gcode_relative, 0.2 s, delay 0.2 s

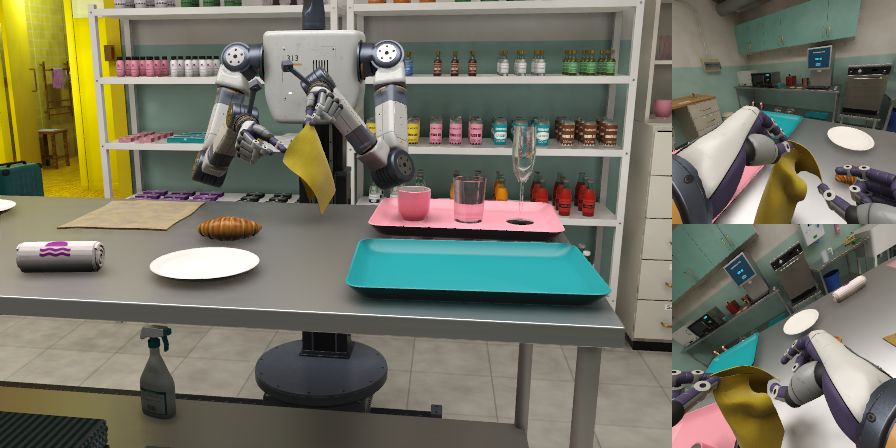R 577 8 1074, 37 85 -38, 92 -40 0, 21, tips 15 21 124, 15 72 125, 7 43 74, -10 40 66, -21 39 59. L 552 87 1133, 69 -21 -70, -62 -66 -42, 0, tips 18 -50 123, 15 -63 124, 7 -45 62, -10 -43 56, -22 -41 51. Base. Camera 2134 417 1288, -96 -16 -24, -17 99 -1

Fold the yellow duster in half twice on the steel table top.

T1 G91 G1 X3.7 Y10.3 Z-4.5 A0.0 B0.0 C0.0 S23.2
T1 M100 (ring) 0.1 1.1 0.0
